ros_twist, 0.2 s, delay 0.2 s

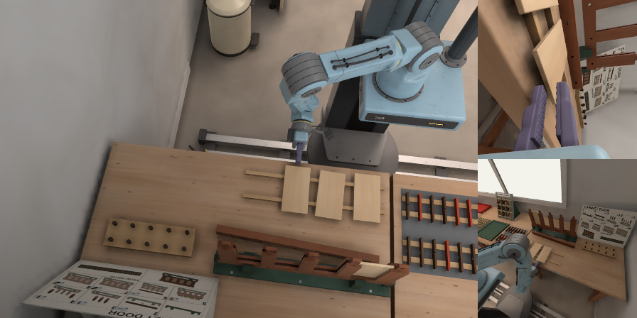R 358 -298 32, 98 1 -17, 17 0 98, 13. Base. Camera 940 -384 1287, -40 -8 -91, -14 99 -2

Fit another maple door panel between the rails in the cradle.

twist: {linear: {x: 0.032, y: 0.002, z: -0.003}, angular: {x: -0.01, y: -0.02, z: 0.00}}
gripper: {position: 0.013}
cmd_vel: {linear: {x: 0.000, y: 0.000}, angular: {z: 0.00}}
